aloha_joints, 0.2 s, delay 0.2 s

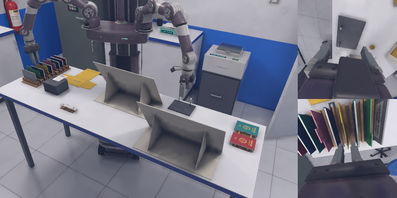R joints 75 53 24 77 6 30 31, 181 -595 124, 3 8 -100, 93 -36 0, 24. L joints 41 58 19 71 0 31 28, 415 497 127, 0 0 -100, 93 -36 0, 94. Torso joints 855. Base. Camera 1700 408 915, -82 -8 -56, -12 99 3
[0.716, 1.016, 0.331, 1.246, -0.001, 0.545, 0.486, 1.00, 1.308, 0.928, 0.417, 1.347, 0.099, 0.521, 0.542, 0.25, 0.855, 0.000, 0.000, 0.000]

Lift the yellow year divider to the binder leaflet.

[0.717, 1.016, 0.331, 1.245, -0.001, 0.545, 0.485, 1.00, 1.309, 1.006, 0.424, 1.295, 0.109, 0.489, 0.527, 0.25, 0.855, 0.000, 0.000, 0.000]
